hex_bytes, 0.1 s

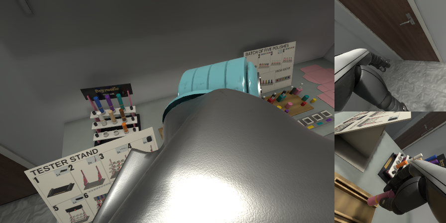R 41 579 443, -3 99 15, -98 0 -17, 12, tips 16 34 124, 21 62 125, 4 60 126. L -475 199 -163, 0 100 0, 95 0 -32, 96, tips 15 12 123, 21 -106 124, 4 -106 125. Base. Head -71 50. Camera 750, 0 76 65, 100 0 0

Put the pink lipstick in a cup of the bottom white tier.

7F793681E7D981A71EFFF800800800800800800800800800800800800800800800000800800800800800800800800800800800800800800
